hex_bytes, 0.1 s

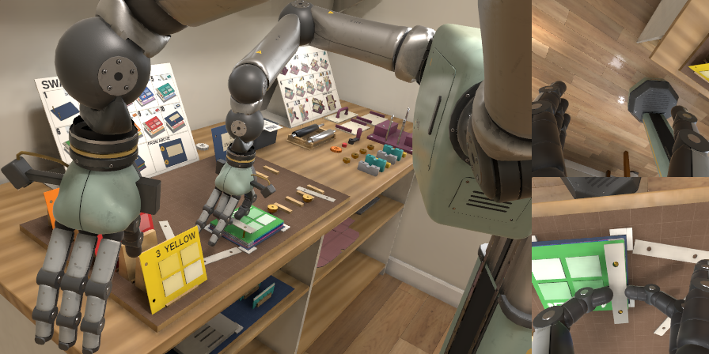R 7 551 910, 1 100 2, -59 2 -81, 13, tips 0 -18 129, 23 93 137, 0 13 131, -23 94 137. L -122 341 408, 0 100 0, 16 0 99, 126, tips 0 76 145, 23 -74 147, 0 -74 147, -23 -74 147. Base. Camera 610, 6 43 90, 99 -14 0

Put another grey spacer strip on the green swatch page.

806800818800800800FFF800800800800800800800800800800800800800800800800800800000800800800800800800800800800800800800800800800
